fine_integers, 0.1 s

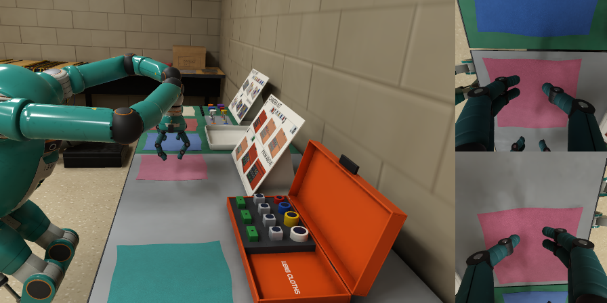R 535 3 80, -1 0 -100, -100 -1 1, 36, tips 0 -27 146, 12 26 147, -12 26 147. L 528 181 94, -1 0 -100, 100 -3 -1, 36, tips 0 27 146, 12 -26 147, -12 -26 147. Base. Camera 560 -1168 518, 14 93 -34, 99 -13 5
53474,336,8000,22226,-22064,-45,3611,0,-2716,14553,1151,2592,14696,-1152,2618,14700,52794,18130,9383,-22468,-21901,66,3565,0,2679,14592,1152,-2595,14657,-1152,-2596,14657,0,0,0

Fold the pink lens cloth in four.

53474,338,7200,22236,-22075,-59,3608,0,-2673,14547,1151,2603,14690,-1152,2629,14694,53092,17795,8183,-22083,-22290,67,3566,0,2675,14598,1151,-2603,14603,-1151,-2604,14602,12,-5,0
